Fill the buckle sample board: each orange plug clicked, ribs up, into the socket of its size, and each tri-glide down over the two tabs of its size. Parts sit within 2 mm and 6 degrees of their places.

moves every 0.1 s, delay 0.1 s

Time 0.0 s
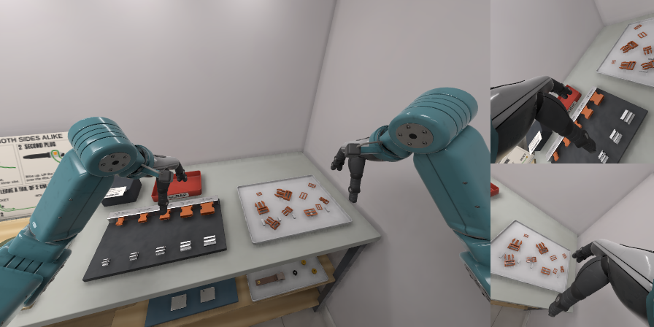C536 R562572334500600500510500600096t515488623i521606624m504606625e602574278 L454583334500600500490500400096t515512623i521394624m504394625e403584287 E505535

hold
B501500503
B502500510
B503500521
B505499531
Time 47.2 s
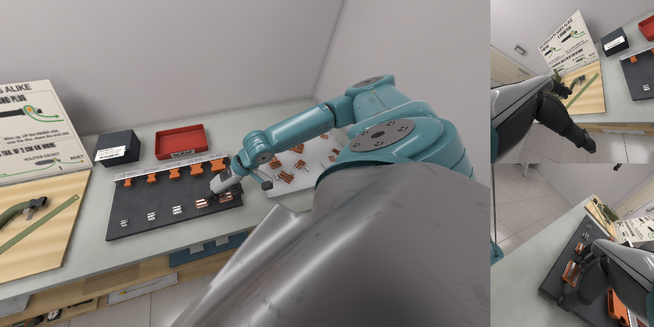C551 R482627317500600500403500476030t516516607i517578607m506545564e571555341 L385574255500600500575500434096t515512623i521394624m504394625e393576187 E451552

R504484503500496500500m500499503
R509486506500493500500i499500500m500500506
R523490514499491500500m500500506
R537493521499488500500m500500506
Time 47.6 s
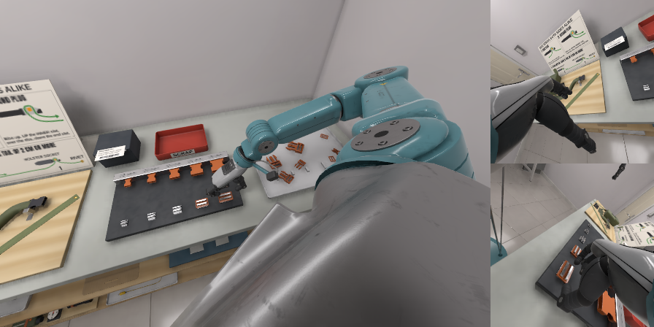C551 R487621320500600500406500467030t516516607i516578607m506544569e576548340 L385574255500600500575500434096t515512623i521394624m504394625e393575187 E451552

R543495523500486500500m500499504
R542497522500485500500m500500503
R540499520500483500500m500500502
R539499518500482500500
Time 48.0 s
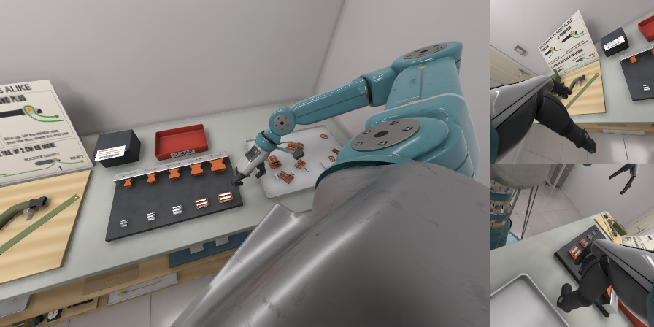C551 R505620330500600500415500447030t516516607i516578607m506544574e586537335 L385574255500600500575500434096t515512623i521394624m504394625e393576187 E451552

R540500517500482500500
R540501517500482500500
R539501518500481500500
R538500519500481499500
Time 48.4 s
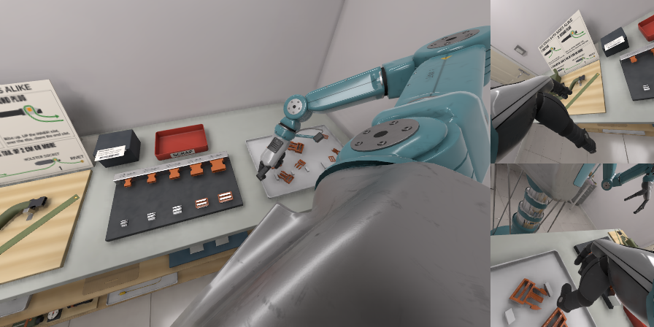C551 R523620337499600500432499427030t516516607i516578607m506544574e589532331 L385574255500600500575500434096t515512623i521394624m504394625e393576187 E451552

R539501519500482499500
R540502518500482499500
R541503518500482499500
R541502518500482499500
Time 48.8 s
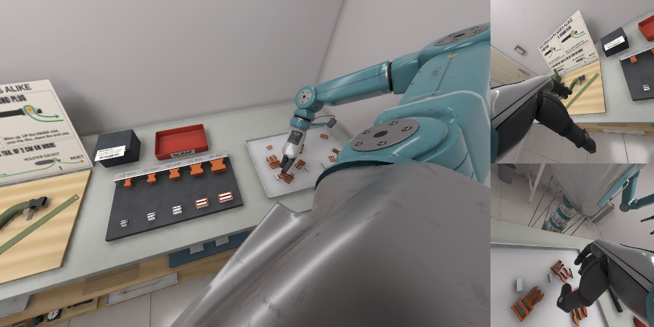C551 R540620345499600500454499411030t516516607i516578607m506544574e590531331 L385574255500600500575500434096t515512623i521394624m504394625e393575187 E451552

R542503518501482500500
R543504517501482500500
R542504515500482499500
R540504513500482499500
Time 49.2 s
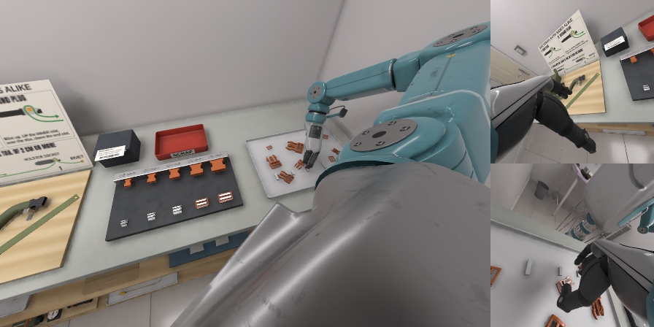C551 R558621352499600499479499402030t516516607i516578607m506544574e590531331 L385574255500600500575500434096t515512623i521394624m504394625e393575187 E451552

R540505512501481499500
R540506512501482499500
R535508510500485499500
R529511508500489499500
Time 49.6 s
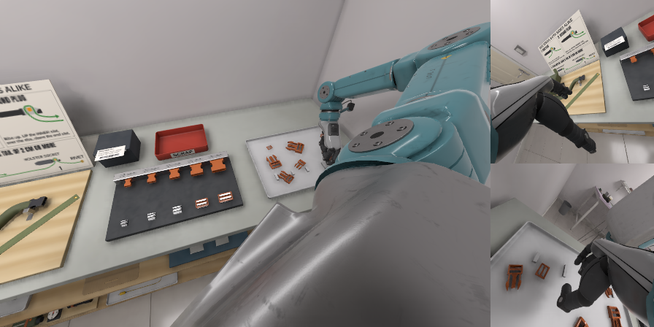C551 R575624357499600499504499400030t516516607i516578607m506544574e589532331 L385574255500600500575500434096t515512623i521394624m504394625e393575187 E451552

R522512507501492499500
R516510505501495499500
R508506502
hold
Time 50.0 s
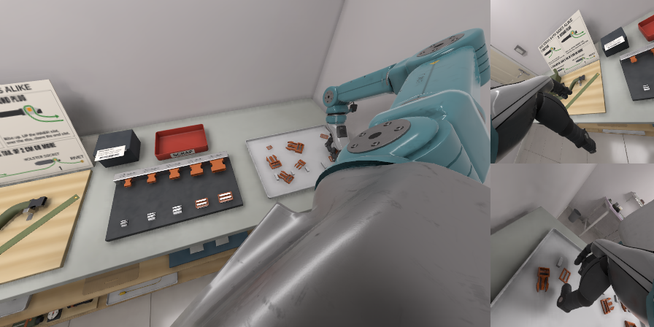C551 R582628359500600500512500401030t516516607i516578607m506544574e588534332 L385574255500600500575500434096t515512623i521394624m504394625e393575187 E451552

hold
hold
R500501500t500504499i500495500
R500502500
R499503500t501505499i501495500
